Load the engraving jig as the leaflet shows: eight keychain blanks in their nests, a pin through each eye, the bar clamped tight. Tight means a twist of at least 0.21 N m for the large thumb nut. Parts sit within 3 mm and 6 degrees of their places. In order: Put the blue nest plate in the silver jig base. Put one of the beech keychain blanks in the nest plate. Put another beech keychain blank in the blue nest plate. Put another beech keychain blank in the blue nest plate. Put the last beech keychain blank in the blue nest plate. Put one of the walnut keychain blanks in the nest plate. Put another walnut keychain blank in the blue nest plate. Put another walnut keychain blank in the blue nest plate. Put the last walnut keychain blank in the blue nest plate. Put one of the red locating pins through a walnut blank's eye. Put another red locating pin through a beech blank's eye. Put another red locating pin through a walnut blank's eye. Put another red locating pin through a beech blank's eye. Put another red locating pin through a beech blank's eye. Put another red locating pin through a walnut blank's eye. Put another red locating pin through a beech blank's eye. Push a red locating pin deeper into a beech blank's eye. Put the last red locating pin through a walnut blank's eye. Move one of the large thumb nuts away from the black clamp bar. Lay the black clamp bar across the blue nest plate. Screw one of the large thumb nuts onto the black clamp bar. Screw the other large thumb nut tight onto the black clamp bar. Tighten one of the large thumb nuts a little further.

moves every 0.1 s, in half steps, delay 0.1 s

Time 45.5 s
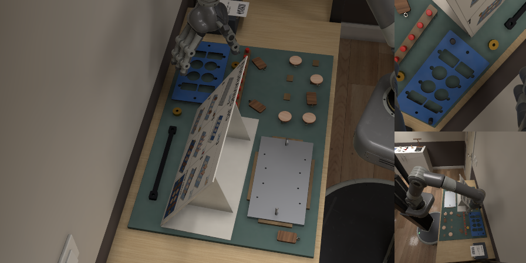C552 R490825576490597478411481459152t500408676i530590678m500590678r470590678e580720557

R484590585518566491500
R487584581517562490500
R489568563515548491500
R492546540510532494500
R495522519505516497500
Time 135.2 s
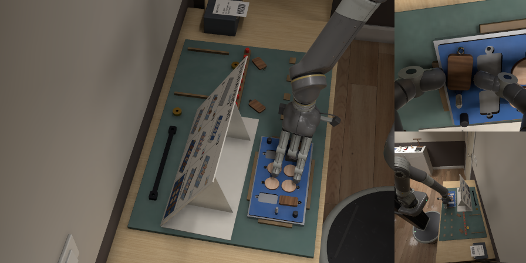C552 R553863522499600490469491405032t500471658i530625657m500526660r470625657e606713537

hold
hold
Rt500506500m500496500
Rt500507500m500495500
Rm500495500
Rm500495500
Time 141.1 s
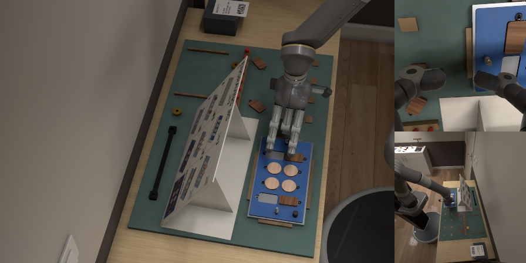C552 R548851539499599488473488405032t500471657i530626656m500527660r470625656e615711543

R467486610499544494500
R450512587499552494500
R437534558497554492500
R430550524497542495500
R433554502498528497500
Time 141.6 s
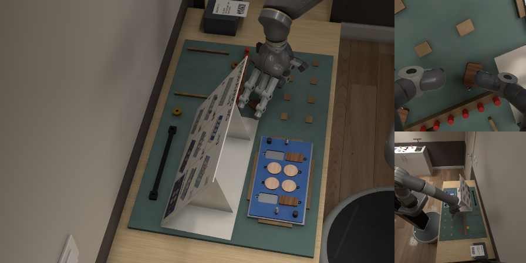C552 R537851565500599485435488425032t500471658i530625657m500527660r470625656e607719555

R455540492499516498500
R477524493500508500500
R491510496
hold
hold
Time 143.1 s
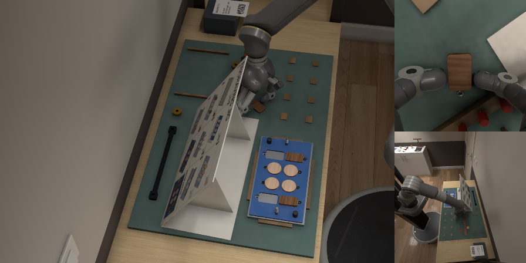C552 R527867564499599483424488436032t500471658i530625657m500527660r470625656e593731561

hold
Rt500505500m500496500
Rm500495500
Rt500505500m500495500
Rt500503500m500495500
Rt500500499i500499501m500496498r500499501
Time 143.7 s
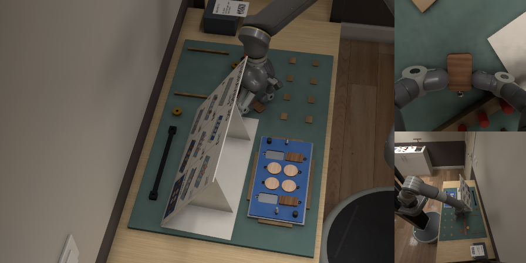C552 R526868565499599483424488436024t500475658i530625657m500523661r470625656e593731561

Rt500501499i500497503m500495497r500496504
Rt500502498i500496503m500494497r500494505
Rt500503499i500497503
Ri500497502
Ri500505495r500507494
Rm500494498
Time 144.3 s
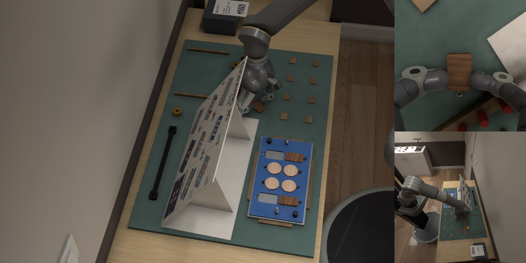C552 R526867565499599483424488436023t500475658i530621660m500521659r470619662e593731561

hold
hold
Rt500504498
hold
hold
hold
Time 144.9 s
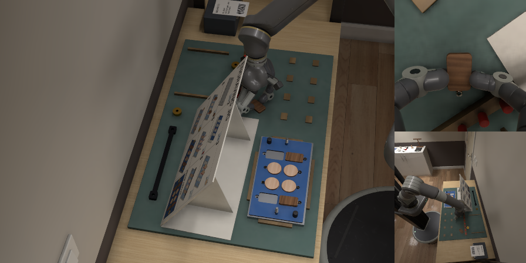C552 R526867565499599483424488436023t500475658i530626655m500521660r470626656e593731561

hold
hold
R500498500
R502494499
R504488500
R512482500
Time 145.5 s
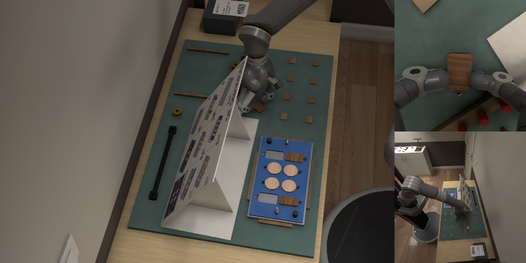C552 R527867564499599483424488436022t500475657i530626655m500521660r470626656e593730561

R533472503500498500500
R557464505500494500500
R578460497500490500500
R585458485500486500500
R565458457499474498500
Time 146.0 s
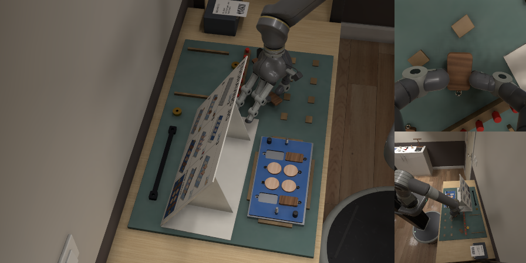C552 R541858564499599484428488432022t500475657i530626655m500521660r470626656e604721557

R540460431499462498500
R510470407499456498500
R489482391501454497500
R471502389501460497500
R462520392499468498500
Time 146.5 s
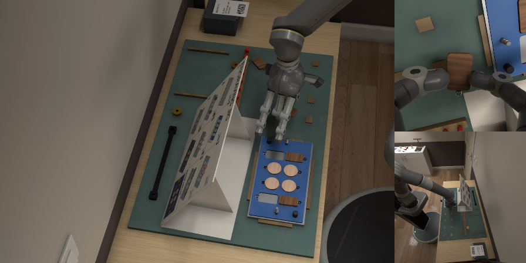C552 R546850541505599485458489410022t500475657i530626655m500521660r470626656e612713546

R461528399498474501500
R464532407498478501500
R474534427498482501500
R482536452498488501500
R491528477
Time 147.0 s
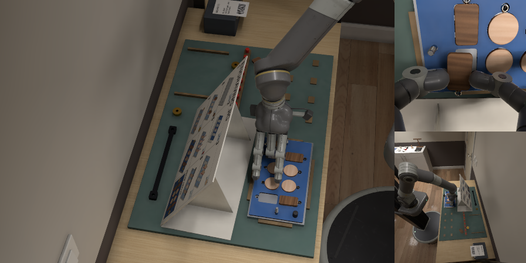C552 R536858517509599487479489403022t500475657i530626655m500521660r470626656e597719542

R496516493
R500508500
hold
hold
hold
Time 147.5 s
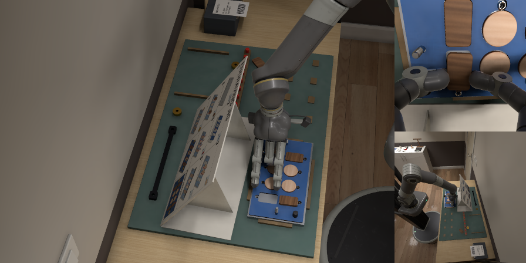C552 R536862515509599486480488403022t500475657i530626655m500521660r470626656e593722543

R502500499501494502500
R503504501501492502500
R501506502501494502500
R499508503
R500506500
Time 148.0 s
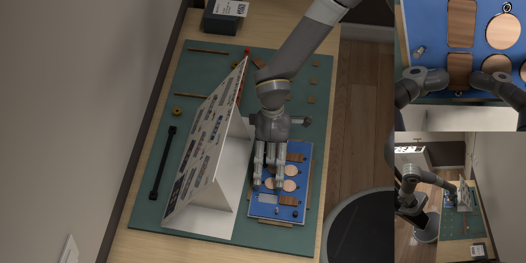C552 R536863516508599487485488402022t500475657i530626655m500521660r470626656e592722542

hold
hold
hold
Rt500501500m500501500
R499498498t500499501m500505502
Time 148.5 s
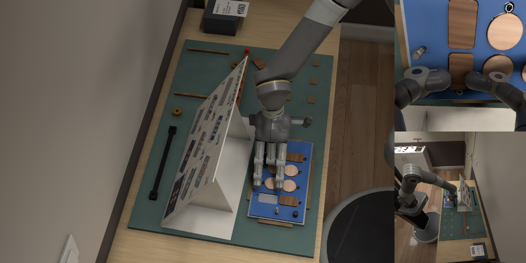C552 R536863516508599487484489402015t500477656i530626655m500516658r470626656e592722542

R502496499t500497501m500506502
R502494499t500494501i500500501m500507501r500499500
R500482500t500494500m500507500r500499501
R500466500t500496500i500499501m500506500
R505448504500506500500
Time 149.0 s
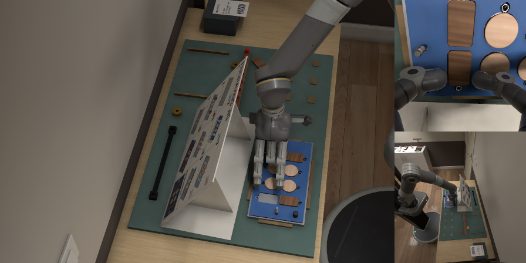C552 R536860515508599487484489402030t500472658i530626655m500525660r470626656e594721542

R510438513500516500500i500499501r500499501
R527452528500536500500
R543476544500560500500
R553492555500574500500
R556500560502578499500
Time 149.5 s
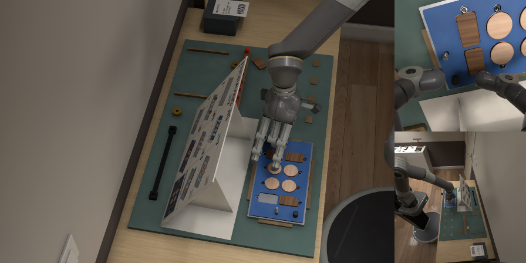C552 R542849521503599486458489410034t500470657i530625656m500528660r470625657e608713538

R555502562502582499500
R552502564503584501500
R534504566503584501500
R513508570502582499500
R488512576502582496500
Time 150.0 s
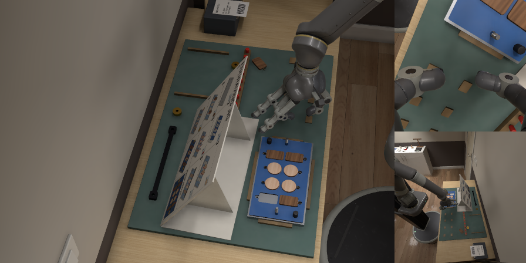C552 R556850540491599490404489476034t500470658i530625657m500528660r470625657e620707533

R474512580503584498500
R468512578503584498500
R468512578503584498500
R467510579503584498500
R467508579502584499500e465520527
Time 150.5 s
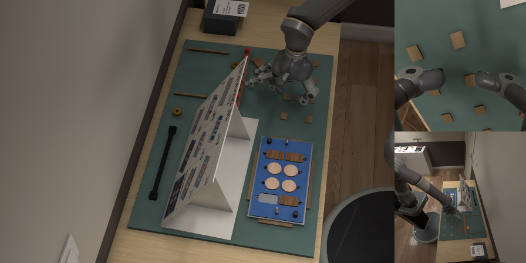C552 R550853559489599499413491548034t500470658i530625657m500528660r470625657e613711539

R468510581502584499500e462524526
R470514584502584499500e459528521
R470514580502582499500e455530518
R470512577502580499500e455530518
R470510580501582497500e453534520
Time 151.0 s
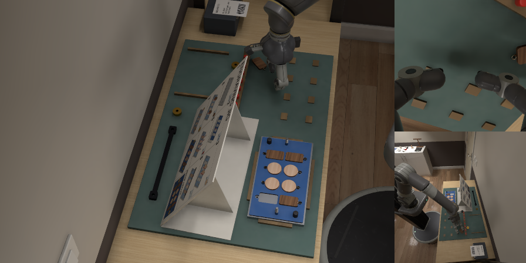C552 R540856583495600507483493598034t500470658i530625657m500528660r470625657e601718546

R470510580501582497500
R472512576502580499500
R475512570500572500500
R483510548500550500500
R490510525501528502500
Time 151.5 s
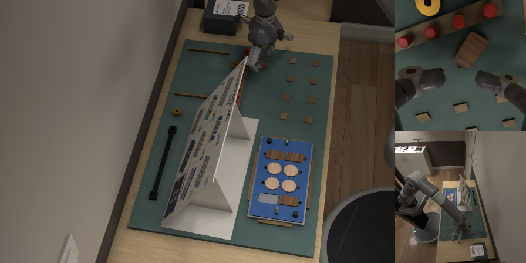C552 R531859604503600506554493584034t500470658i530625657m500528660r470625657e588729552

R494504509503512501500
R498500501
R500500500
hold
R502502499
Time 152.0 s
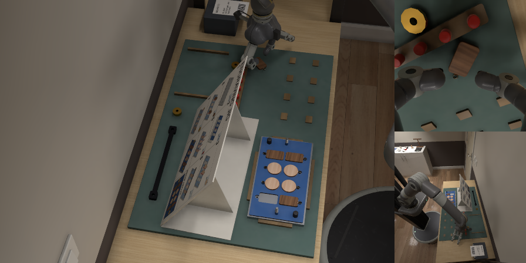C552 R530860606503600507561492579034t500470658i530625657m500528660r470625657e586732553

R503514501
R503524501
R503526501
R502522499500498500500
R502516499
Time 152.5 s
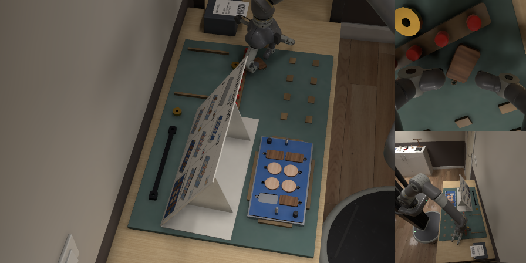C552 R531865606504600507561492579034t500470658i530625657m500528660r470625657e585733554

R500512500
R500508500
R500502500
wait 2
Rt500505500m500496500
Rt500506500m500489500
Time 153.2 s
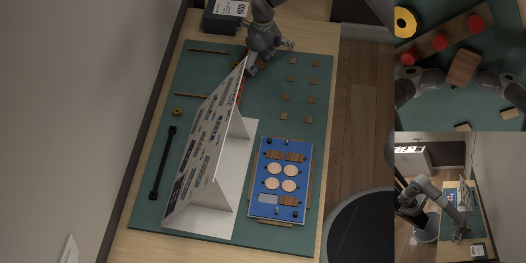C552 R531867606503600507561492579034t500470658i530625657m500528660r470625657e584735555

hold
Rt500499500m500501500
Rt500504497i500497503m500494496r500498502
Rt500509495i500493506m500486492r500494505
Rt500511495i500493506m500483492r500492507
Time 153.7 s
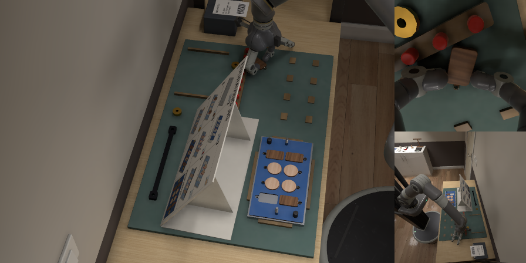C552 R531867606503600507561492579024t500474658i530625657m500522659r470625657e584735555

Rt500511495i500492506m500483492r500492506
Ri500492506m500485493r500492506
Rt500507497i500492506m500490496r500492506
Ri500492505m500491496r500492505
Ri500508493m500490496r500507494
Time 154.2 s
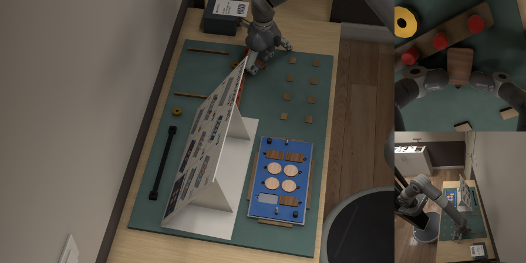C552 R531867606503600507561492579022t500475658i530613667m500520659r470614666e584735555

Ri500511491r500512490
Ri500512491
Ri500507494r500508493
Ri500505496
Ri500504496r500501499
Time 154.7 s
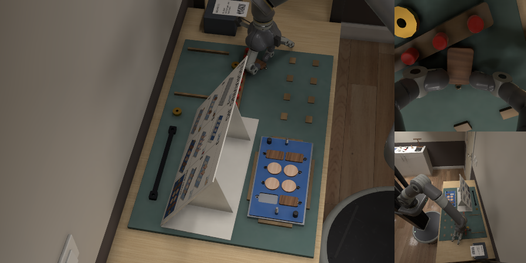C552 R531867606503600507561492579022t500475658i530622659m500521659r470625657e584735554

hold
hold
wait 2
R500500500
R500496500
R502488496500498500500
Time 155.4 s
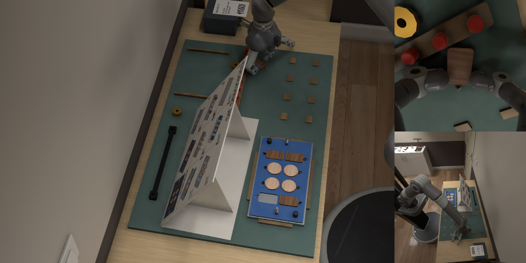C552 R531867606503600507561492579022t500475658i530626655m500521659r470626656e584735555

R508482486500490500500
R521480459500470500500
R537482430500450500500
R547484409500438500500
R555488398499430498500
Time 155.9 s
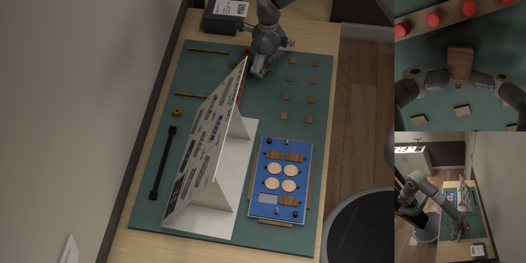C552 R536863597501600508542492591022t500475658i530626655m500520660r470626656e590727550

R558490396499426498500
R557490399499426498500
R555490398499426498500
R553490396499426498500
R555490398499426498500
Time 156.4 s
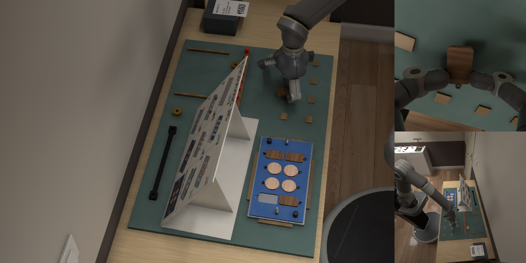C552 R552860568496600508472492596022t500475658i530626655m500520660r470626656e605714539

R556488397499426498500
R556488397499428498500
R552488397498426497500
R525494400498424497500
R492500404499422498500
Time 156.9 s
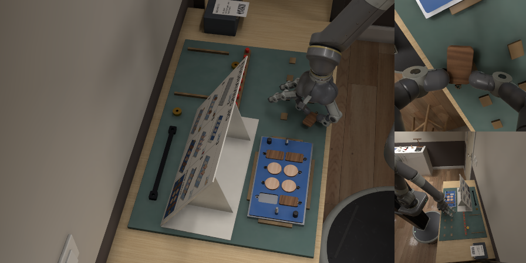C552 R568857540492600504415491552022t500475658i530626655m500520660r470626656e620707527

R458504406499420498500
R435506406499418498500
R424508408497416499500e436522514
R425506410497416499500
R429506412498418501500
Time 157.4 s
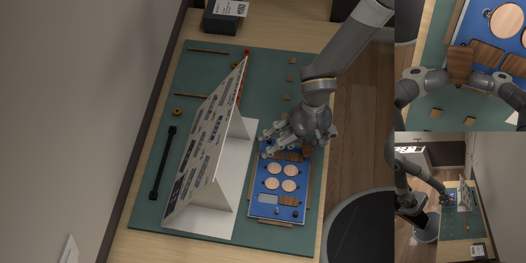C552 R557858515493600499404492475022t500475658i530626655m500520660r470626656e611709525

R430506409498418501500
R426504407498416501500
R427504409498418501500
R434506416498424501500
R442506430499434503500
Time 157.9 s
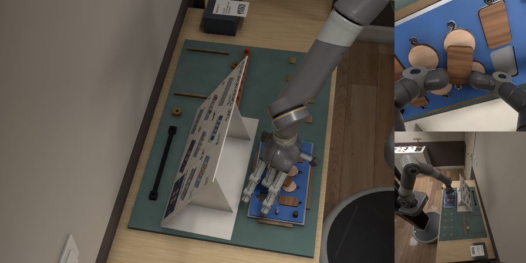C552 R536859490497600493452493412022t500475658i530626655m500520660r470626656e592719526

R463508455499458503500
R485510479498482501500
R497506495498494501500
R500502500
hold
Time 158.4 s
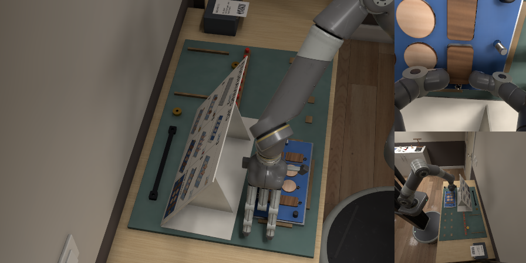C552 R527861479499600492486492401022t500475658i530626655m500520660r470626656e583726524

hold
R499502503
R499504503496500498500
R501506502
R501508502
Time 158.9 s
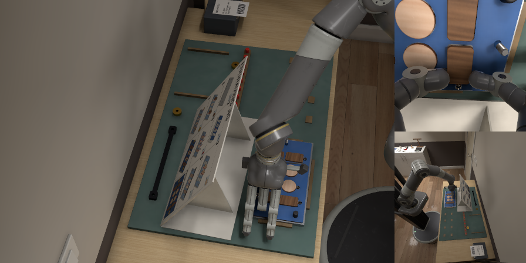C552 R527862479500600490486491401022t500475658i530626655m500520660r470626656e582726525

R500506500
R500502500
hold
hold
Rt500505498i500499501m500492497
R500498500t500502499i500500501m500497499
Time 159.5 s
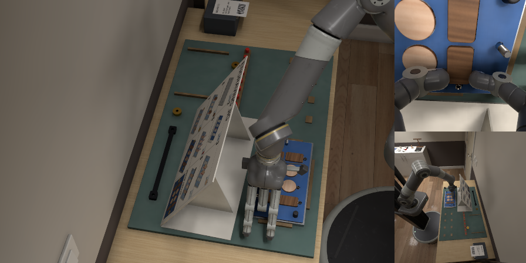C552 R527863480500600490486490401022t500475658i530626655m500520660r470626656e581727526

R500496500t500499500i500501500m500501500
R500496500t500498500i500500499m500502500
R500490504t500496500i500501498m500504500
R506480513502498499500t500496500i500502498m500506500
R519470538502494499500i500504496r500499501
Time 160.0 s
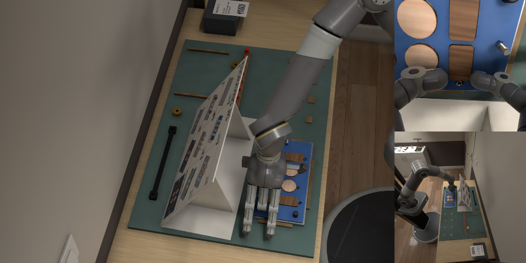C552 R527861480500600491486491401027t500473658i530624658m500523660r470626656e582726526

R531466565502488499500i500503497
R540464588502484499500i500501499
R546464596502482499500
R548466597502482499500i500501499
R546466594503484498500
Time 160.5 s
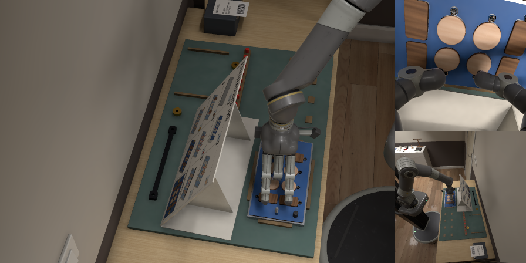C552 R537852501501600492500492400033t500471657i530624657m500527660r470625657e598717534

R536474574503488498500
R525484548502490499500
R512494523
hold
hold
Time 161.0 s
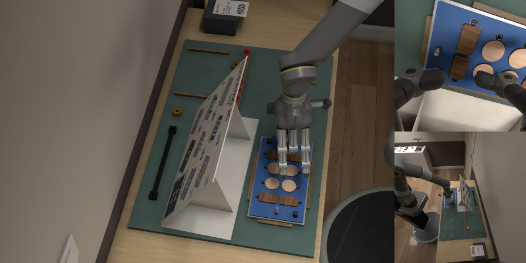C552 R544847516502600493509493401033t500470658i530624658m500527660r470625657e612710536

hold
Rt500500501
Rt500493508m500507507
Rt500474519m500527518
Rt500455519m500549518
Rt500447510m500553509
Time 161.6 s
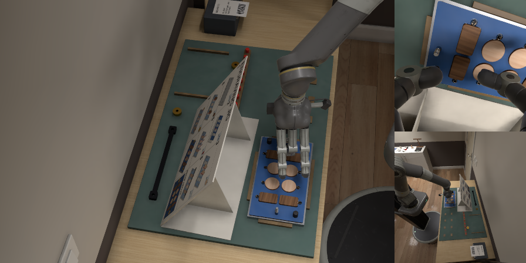C552 R544847516502600494509494401051t500462667i530624658m500537669r470625657e612711536

Rt500465502
Rt500482498m500516498
Rt500491497
hold
R498498501t500500499i500501499m500496500
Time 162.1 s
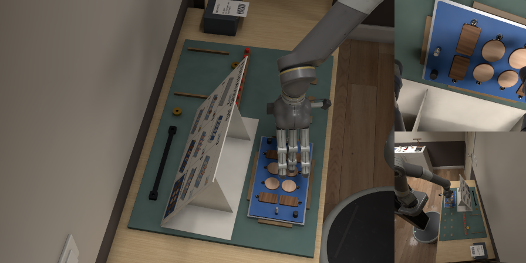C552 R544847516502600494509494401152t500411677i530624658m500590678r470625657e612711536

R499494506500498500500t500510500m500488500
R501490513500496500500t500511500
R503492531499492503500t500510499m500490499
R505496551498486504500t500508499m500490499
R504500571497480507500t500507499m500489499
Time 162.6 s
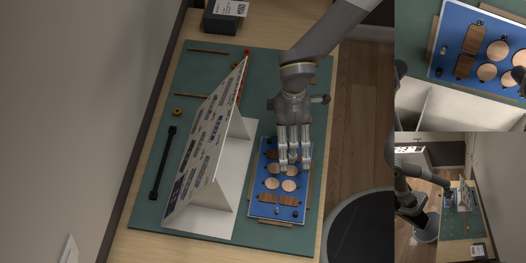C552 R544845519501600494512494401134t500420677i530623659m500577678r470625657e614710537

R501504582495478508500t500506500m500488500
R503508588495476508500t500507499m500487500e523508549
R501512593495474508500t500507500m500487501
R499512593495476508500t500508500m500488500
R492510590495478508500t500508500m500488500
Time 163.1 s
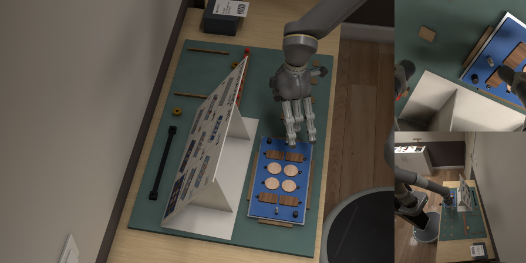C552 R544847542497599489535491407105t500430676i530623659m500558678r470625657e621711548

R471508579497480507500t500509500m500488500
R449508569498484504500t500510500m500488500
R435510562498488504500t500510500m500488500
R428510559498490504500t500510500m500488500
R429510556498490504500t500509500m500488500
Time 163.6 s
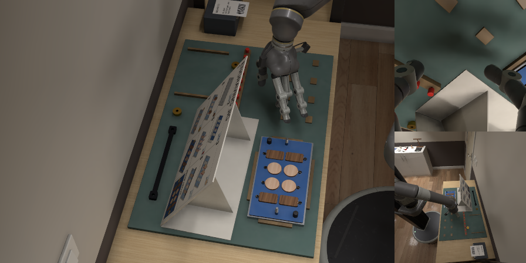C552 R534849563494598483551489415075t500442676i530623659m500540678r470625657e619721567

R429510553499490503500t500511500m500488500
R435510547499490503500t500512500m500489500
R444510539499492503500t500512500m500495500
R461510529499496503500t500512500m500496500
R476510517t500513500
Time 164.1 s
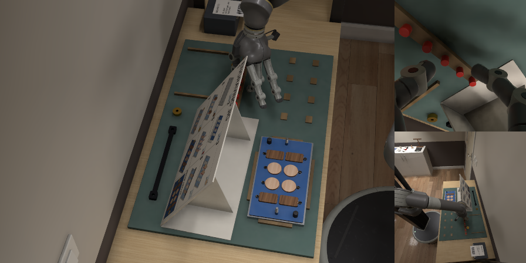C552 R516852577494598480560488421043t500457676i530623659m500524678r470625657e608735579

R490504506501500502500t500513500m500498500
R498500501t500509500
R500500500501500502500t500505498i500501499m500490497r500498502
Rt500504500i500502498m500499500r500500501
R502502499t500505499i500501498m500495499r500499501
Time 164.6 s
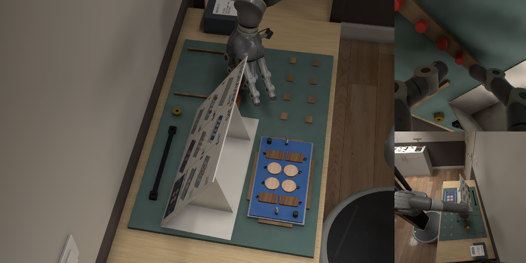C552 R512854579493598480561488421026t500472676i530623659m500522678r470625657e606737580

R502514499t500502500i500503497m500504501r500500499
R500528500t500502500i500505496m500504501
R498524501i500503497m500504501r500504497
R500512500i500503497
R502508499r500504496
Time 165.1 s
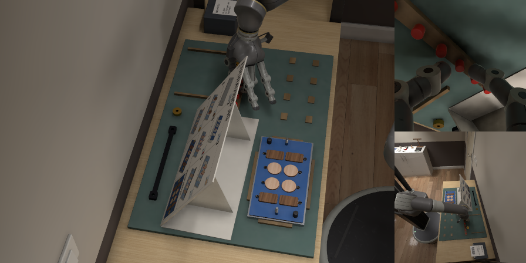C552 R512858579493598480561488421021t500476675i530624658m500521678r470621660e605739581

R502510499r500501499
hold
R500502500
hold
hold
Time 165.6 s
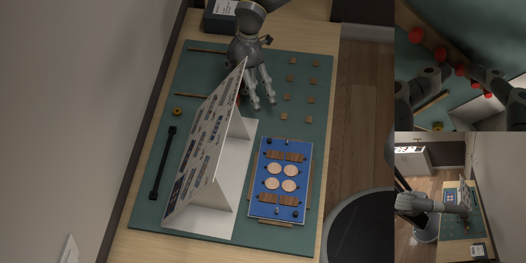C552 R513860579493598480561489421021t500477676i530624657m500521678r470625657e605740582

R500498500t500504500m500495500
R501496502
R501498502t500504500m500495500
Rt500504500m500495500
Rt500504500m500495500
Rt500504501m500495500
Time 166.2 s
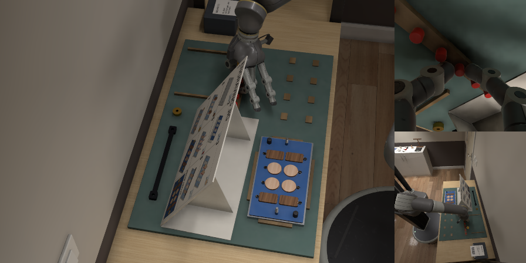C552 R513860579493598480561489421011t500481676i530624657m500516678r470625657e605740582

R499496498t500501499i500499501m500496498r500499501
R499494498t500504498i500495505m500491496r500494505
R500490500t500506497i500493506m500488494r500493506
R503484501t500507497i500493506r500492506
R503478501t500508497i500492506m500489495r500492506
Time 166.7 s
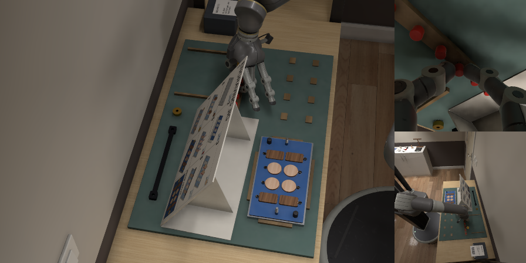C552 R513858579493598480561489421008t500482676i530621661m500513678r470620661e605739581

R502474499i500492506m500489496r500492506
R505476497i500492506r500492505
R514480489i500492505r500492505
R540480466i500493504r500492505
R568482439r500492505
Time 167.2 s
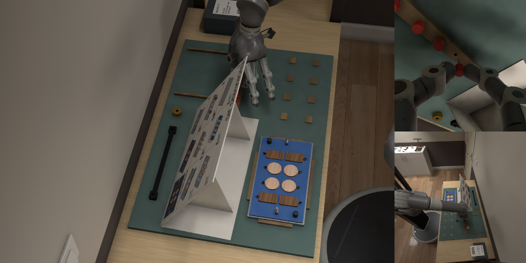C552 R514852578493598481560489421008t500482675i530609669m500514678r470608669e608735579

R589486426i500494503r500492505
R591490423i500494503r500494503
R574492414
R548494402i500495502
R511500392i500496502r500497501
